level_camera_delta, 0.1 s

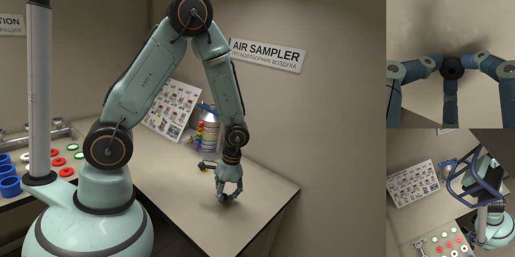R 165 552 624, 1 100 0, 55 -1 83, 23, tips 0 -18 146, 18 11 146, -18 10 146. Base. Camera 586, 4 43 90, 99 -10 0

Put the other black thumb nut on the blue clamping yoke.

R496473516500490500485t500516493i481488490m520488489 B500500500
